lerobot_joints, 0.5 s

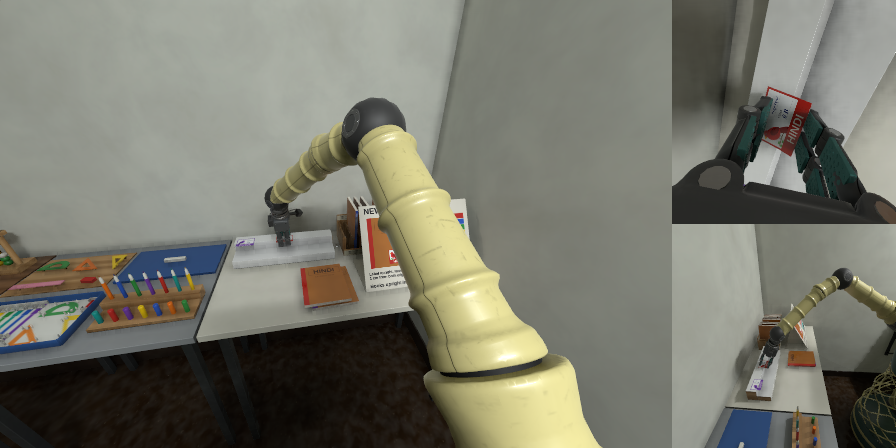R joints 126 13 16 76 -46 -37 138, 988 -270 85, 36 -13 -92, -87 30 -38, 39. Torso joints 490. Base. Head -29 28. Camera 130 -45 607, 77 -43 -47, -48 -88 0
{"j1.pos": 126.0, "j2.pos": 13.0, "j3.pos": 15.9, "j4.pos": 75.8, "j5.pos": -45.9, "j6.pos": -37.5, "j7.pos": 138.2, "grip.pos": 35, "t1.pos": 490.5, "forward.pos": 0.0, "left.pos": 0.0, "turn_left.pos": 0.0, "pan.pos": -29.0, "tilt.pos": 28.1}

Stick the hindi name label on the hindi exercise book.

{"j1.pos": 123.1, "j2.pos": 15.3, "j3.pos": 20.9, "j4.pos": 68.7, "j5.pos": -40.5, "j6.pos": -49.1, "j7.pos": 130.4, "grip.pos": 35, "t1.pos": 490.4, "forward.pos": 0.0, "left.pos": 0.0, "turn_left.pos": 0.0, "pan.pos": -28.9, "tilt.pos": 28.1}
